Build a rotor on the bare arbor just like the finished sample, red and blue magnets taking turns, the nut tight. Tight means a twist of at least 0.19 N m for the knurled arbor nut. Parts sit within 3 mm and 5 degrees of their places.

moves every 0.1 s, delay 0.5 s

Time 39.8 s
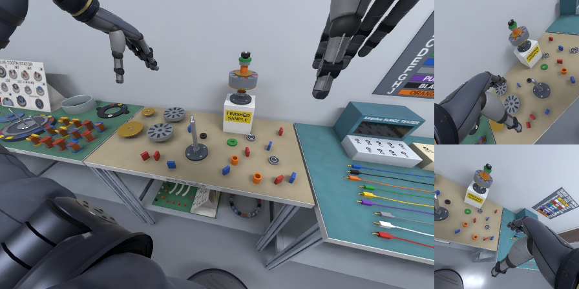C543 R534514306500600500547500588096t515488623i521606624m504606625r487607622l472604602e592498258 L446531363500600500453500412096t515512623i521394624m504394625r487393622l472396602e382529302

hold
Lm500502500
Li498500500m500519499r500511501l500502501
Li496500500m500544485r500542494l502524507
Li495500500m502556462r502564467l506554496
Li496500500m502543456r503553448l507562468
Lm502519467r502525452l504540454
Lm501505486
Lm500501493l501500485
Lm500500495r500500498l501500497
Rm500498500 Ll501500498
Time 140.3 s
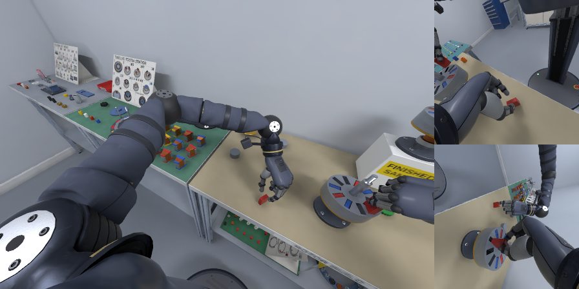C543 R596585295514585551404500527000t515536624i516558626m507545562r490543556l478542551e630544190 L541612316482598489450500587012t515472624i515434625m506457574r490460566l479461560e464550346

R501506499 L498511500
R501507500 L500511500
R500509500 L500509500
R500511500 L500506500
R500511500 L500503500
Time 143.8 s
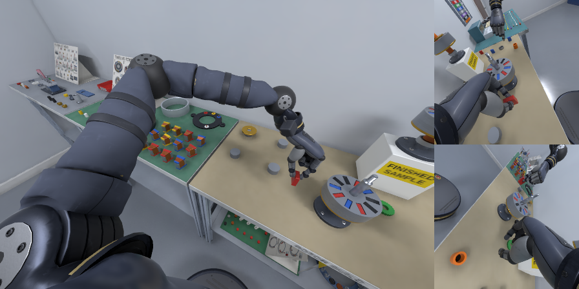C543 R645594265511598517420499560012t515528625i515566625m506543574r490541566l478539560e626552176 L562586317495598479403500524000t515466624i516444626m506456565r490460558l479460553e463526342

R531518478495507503500 L512503501501488500500e515495487
R520513485496507503500 Le505498495
R510506493 L498500500501499499500
R502502499499501500500
hold
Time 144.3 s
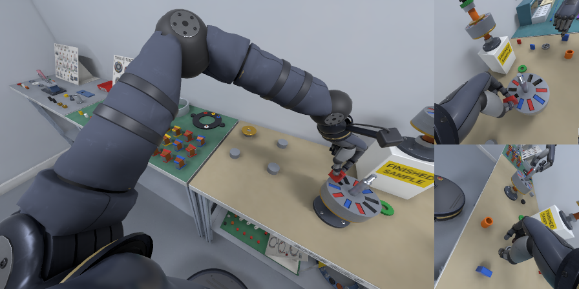C543 R670607246505600506430499571012t515528625i515566625m506543574r490541566l478539560e627551180 L589584318507598479406500465001t515466624i516444626m507455563r490459556l478458551e487510326

R500499500 L500499500
hold
R500500500
R499504500 L500501500500499500500e501504503
R499508500500499500500 L501504499500498500500e502506503
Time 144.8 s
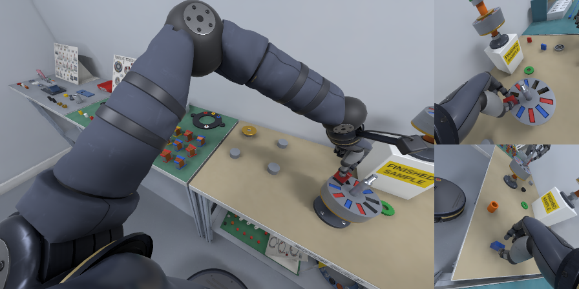C543 R680613239500600501437500577012t515528625i515566625m506543574r490541566l478539560e630550188 L593585318510598482411501455001t515466624i516444626m507455563r490457556l478458551e491508322

R499510500 L501506500e502506503
R500511499 L500508500e501507504
R500509500 L499509500e501508505
R500506500 L499510499e502509505
L500510500e502509505
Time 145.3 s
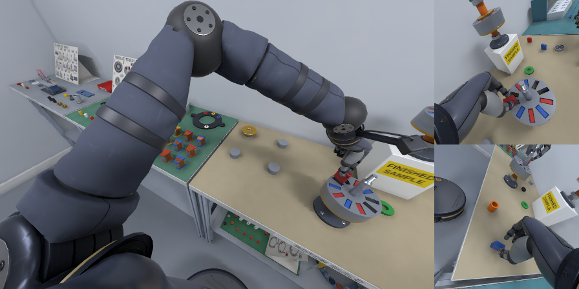C543 R680613239500600500437500577012t515528625i515566625m506543574r490541566l478539560e630550188 L593585318510598482411501454001t515466624i516444626m507455563r490457556l478458551e491509323

L500508500e501508504
L500506500t503486495e500507504
L500504500e500507504
hold
hold
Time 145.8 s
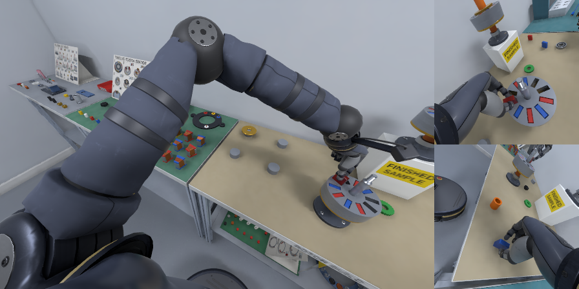C543 R680618239500600500436500577012t515528625i515566625m506543574r490541566l478539560e631551190 L593590318510598482412501453001t515466624i516444626m507455563r490457556l478458551e492513325

hold
R500500500t500506500i501495500 Lt501493498i501507498
Lt500499500i500501500e498505504
Rt500506500 Lt500502500i500499500
Rt500506500i500495500 Lt500503500i500498500e498507505
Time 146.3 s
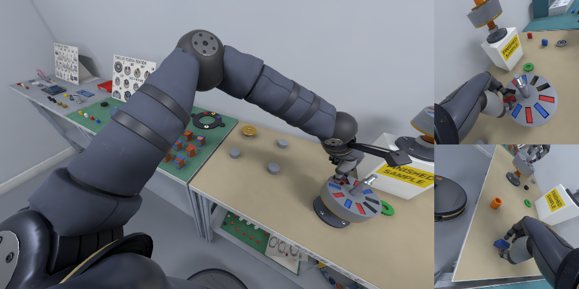C543 R680618239500600500436500577012t515528625i515566625m506543574r490541566l478539560e631551190 L593593318510598482412501453001t515465624i516444626m507455563r490457556l478458551e492517327

Rt500505500i500496500 L499498500t500504499i499496499
Rt500506500i500495500 L499496500t500506500i499491500m500500502r500501502l500501501
Rt500504499i500497499 L499489500t500504500m500503504r501503503l500500503
R500500500t501509497i501492497m500500499r500500498l501500498 L498483503500500501500i499495500m500501507r500502506l500501503
Rt501514494i502487495m500500497r500500497 L492482516m500500504r500501504l501502506
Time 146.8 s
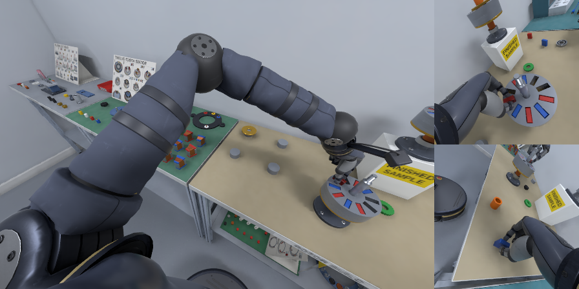C543 R680618239500600500436500577004t515533625i516562625m506543574r490541566l478539560e631551190 L593593318510598482412501453003t515467624i516442626m507455563r490457556l478458551e492518328

R500498500t502515494i503486495l501501497 L485487531499501500500m500500503r500500503
R499488501499499500500t501515495i502485495m500500497r500500497l501500497 L478494543498501499500m500500502r500500502l500500503
R497475504m500500497r500500497 L473501552498501499500i500501500r500500502l500500502e468516520
R492463514500500499500i502485495m500500497l500500498 L470507555m500500502r500500502
R486456523501501499500t502515495m500500497r500500497l500500498 L470511554501500500500m500500502r500500502
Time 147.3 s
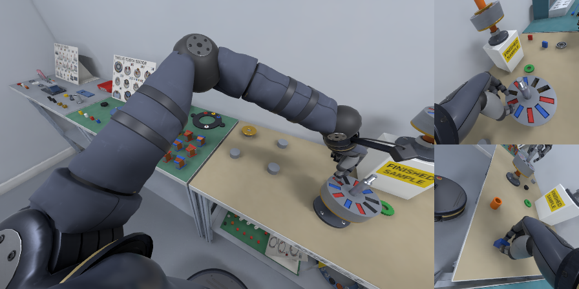C543 R680618239500600500436500577000t515536625i516559626m506543574r490541566l478539560e631551190 L593588319510598482412500453012t515472624i515434626m507458567r490460559l478459554e490518329

R480458533 L470513554m500500502r500500502l501500501
R475464540501501500500m500500497r500501497l500501498 L471514554502500501500m499500502r500500502e479519510
R470471545501501499500 L471516554502500502500
R467477545 L472517553503499502500m500499502
R464481546501498500500m500500497r499501498l500501498 L472519551503499501500
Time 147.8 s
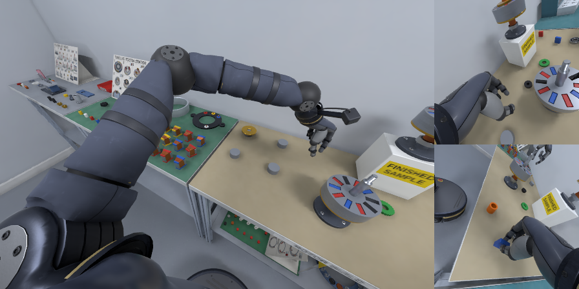C543 R679609241501600500435500576000t515537625i516559625m506544569r490540561l479539556e630550188 L581586342511597480411500455012t515473624i515434626m507457571r490460563l478461559e475525339

R461483546501497500500 L472520550504499501500m500499501
R459486545500496500500 L471521551505498502500e497517503
R459487544501494500500m500501499r500501499l500501499 L472521550505498503500e502516501
R458489543501492500500e503486527 L473521549505499503500e508520500
R456492542500491501500e502487531 L475521546505499503500
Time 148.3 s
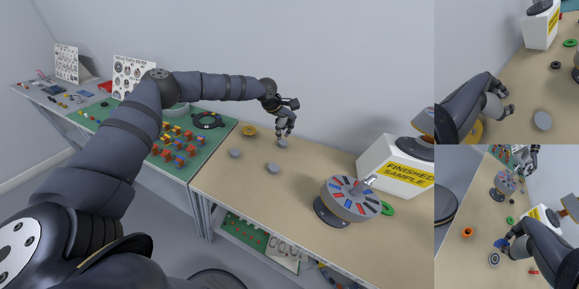C543 R665591263502600501437501577000t515537625i516558626m506544566r490541558l479540553e630546188 L565595372508598483411500454012t515473624i515434626m506457573r490460566l479461560e464537345

R455494540500490501500e501488534 L480518536505498502500
R454496538500488500500e499489535 L486513525505498502500
R452497537500485500500e497490540 L493506513
R451499534500483501500e495492542 L498501504
R450501531500482501500e493494543
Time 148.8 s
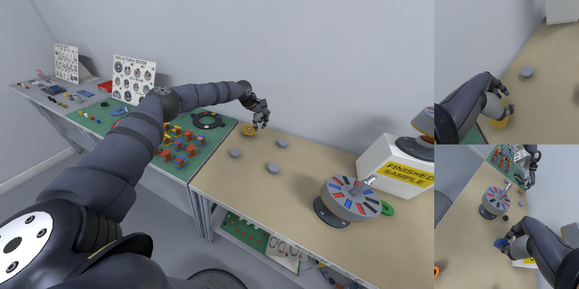C543 R643583288503600502429501571000t515537625i516559626m506545563r490543556l478542551e632541200 L550606400505599491412500452012t515473624i515434626m506457574r490460566l479461560e464549346

R452504527499480501500e491498543
R463507519499482501500e491500536
R476509511500486501500
R489506504500492501500
hold
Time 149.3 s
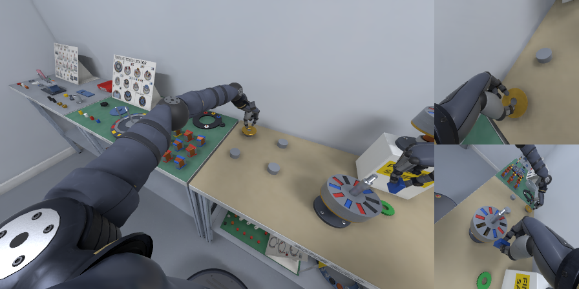C543 R617581309502600501414501550000t515537625i516559626m506545563r490543556l478542551e631535221 L543612412502600497413500450012t515473624i515434626m506457574r490460566l479461560e468554345

L500499499
hold
hold
R500501501
R501503501501500501500
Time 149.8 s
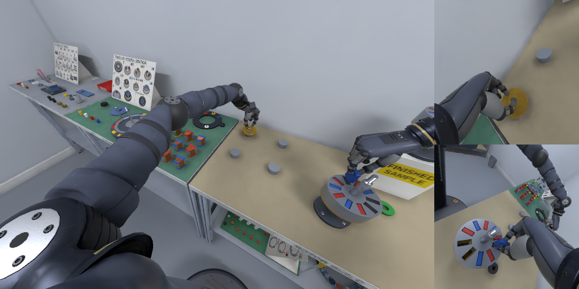C543 R600585318500600500403500524000t515537625i516559626m506545563r490543556l478542551e628535238 L544612412502600497413500450012t515473624i515434626m506457574r490460566l479461560e468554345

R501506500
R500508499
R499509500
R500510500
R500510500
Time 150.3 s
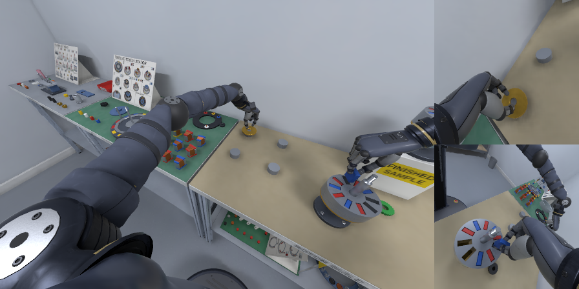C543 R600585318500600500403500524000t515537625i516559626m506545563r490543556l478542551e628535238 L544612412502600497413500450012t515473624i515434626m506457574r490460566l479461560e468554345

R500509500
R500506499
R500504499
hold
hold
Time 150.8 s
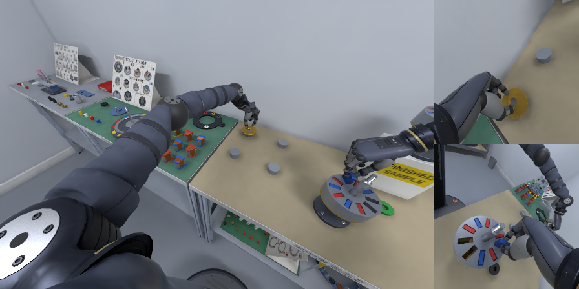C543 R600590319499600501403499524000t515537625i516559626m506545563r490543556l478542551e628538238 L543612412502600497413500450012t515473624i515434626m506457574r490460566l479461560e468554345

R500500500
hold
Rt502511496i502489496
Rt501504499i501496499
R500499500t500499500i500501500
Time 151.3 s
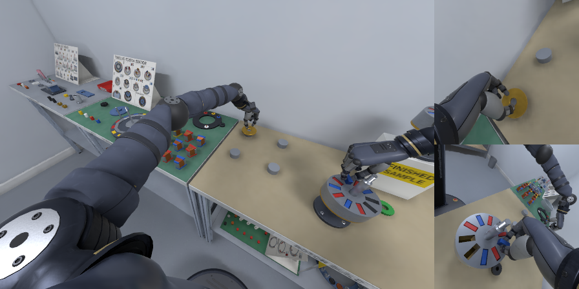C543 R600593318499600501403499524000t515537625i516559626m506545563r490543556l478542551e628539238 L543612412502600497413500450012t515473624i515434626m506457574r490460566l479461560e468554345

R500498500t500498500i500502500
R500495499t500497500i499503500
R500487499501501500500t500496500i499504500
R503480498502503500500t500493500i499505500m500499505r500500503l501498503e501490492
R514479493503508499500m500499504r500499504l500499503e504489481
R527484487504512498500m500499508r500498507l501498506e507494470
R541494480506515498500m500500505r500499504l500499503e509501461
R552503477507515497500r500500504l501498503
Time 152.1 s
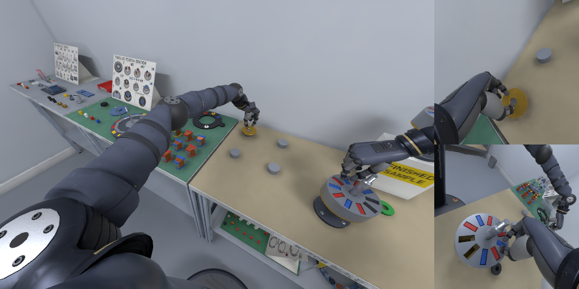C543 R600592318499600501403499524003t515535625i516561626m506545563r490543556l478542551e628539238 L543612412502600497413500450012t515473624i515434626m506457574r490460566l479461560e468554345

R556510476507514496500m500500502r500500502l501499503
R555514476507513496500m500500502r500500502
R554517477507511495500m500500502r500500502e502512466
R554519477507510494500m500500502r500500502l500500501e500509470
R554521477507509493500
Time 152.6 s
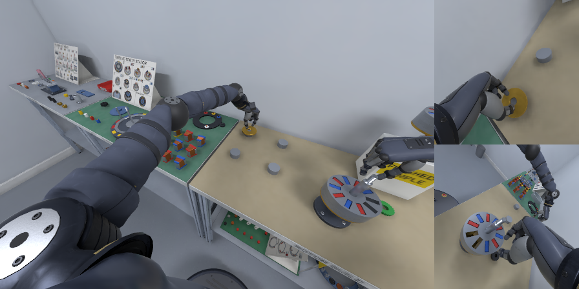C543 R612584313502600508408499540012t515528625i515566626m507543570r490541562l478540556e631536225 L544612412502600497413501450012t515473624i515434626m506457574r490460566l479461560e468554345

R554523477507508493500r500499501
R553524478508508493500
R551525479508508492500
R549525479508507491500
R546524481508507491500
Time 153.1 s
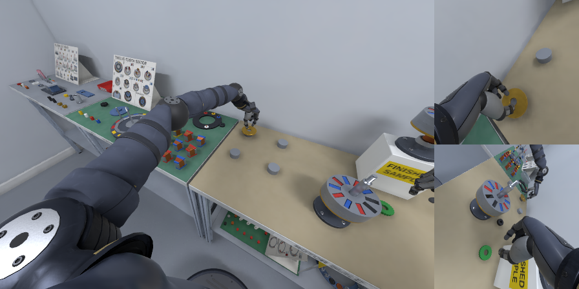C543 R642592301514597520420499560012t515528625i515566626m507543573r490541565l479539559e633543205 L543612412502600497413501450012t515473624i515434626m506457574r490460566l479461560e468554345

R535522486507506493500
R523518491505505494500e500503496
R511509496
R502502499
hold
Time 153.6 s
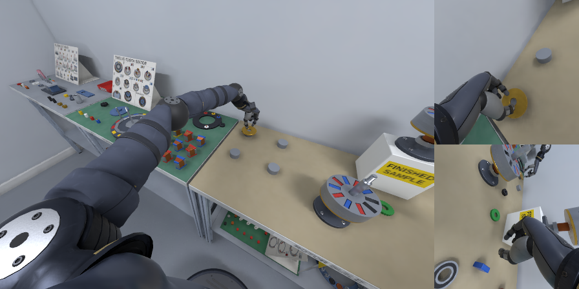C543 R672605289531590530430500571012t515528625i515566626m507543573r490540566l479539559e632550196 L543612412502600497413500450012t515473624i515434626m506457574r490460566l479461560e468554345

hold
hold
hold
R500504500
R499508501500499500500
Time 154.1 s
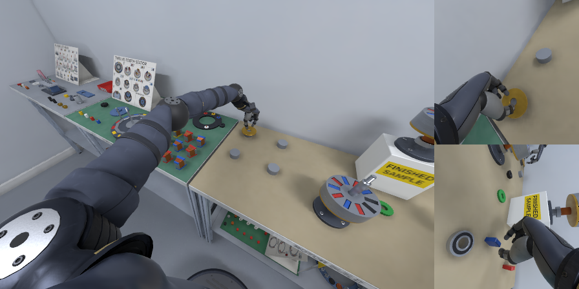C543 R683613285540585535435500576012t515528625i515566626m507543573r490540566l479539559e632553194 L543613412502600497413500450012t515473624i515434626m506457574r490460566l479461560e468554345

R499511501
R500512500
R500509499
R500506500
hold
hold
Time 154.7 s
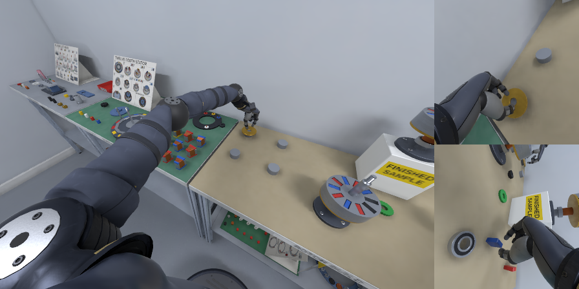C543 R683615285540585535434500576012t515528625i515566626m507543573r490540566l479539559e632553195 L544613412502600497413501450012t515473624i515434626m506457574r490460566l479461560e468554345

hold
R500500500t500506500i501494500
hold
Rt500506500i501493500
Rt500505500i500494500
